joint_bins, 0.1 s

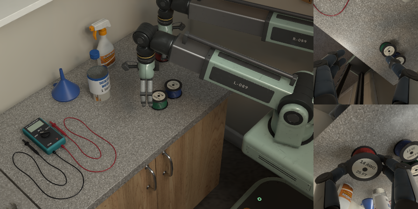R joints -20 92 259 3 -89 -130, 695 80 100, 3 6 -100, -87 50 0, 53, tips 0 -40 145, 12 31 147, -12 31 147. L joints 20 101 89 0 -101 110, 518 343 174, 0 0 -100, 64 -77 0, 95, tips 0 57 145, 12 -56 146, -12 -56 147. Torso joints 680. Camera -351 1160 1291, 51 -50 -70, -72 -69 -3

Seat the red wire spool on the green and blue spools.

122 128 122 128 128 134 78 128 128 128 128 128 128 128 128 128 128 128 128 128 128 128 194 128 128 128 128 128 128 128 128 128 128
